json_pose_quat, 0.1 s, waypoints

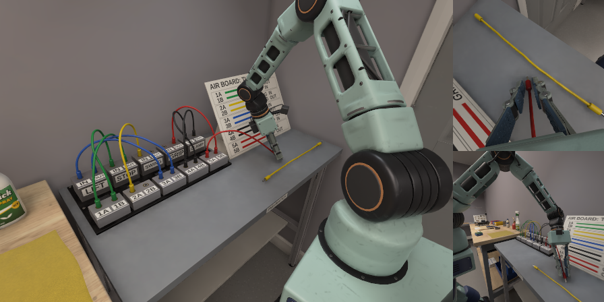R 390 -356 35, -31 -35 -89, -75 66 0, 20. Base. Camera 42 395 518, 53 -67 -52, -77 -64 4
{"arm": {"position": [0.390, -0.356, 0.035], "rotation": [0.217, 0.400, -0.885, 0.099], "gripper": 0.020}, "base": [0.000, 0.000, 0.000]}

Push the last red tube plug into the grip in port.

{"arm": {"rotation": [0.216, 0.404, -0.883, 0.100], "gripper": 0.000}, "base": [-0.001, 0.000, 0.000]}
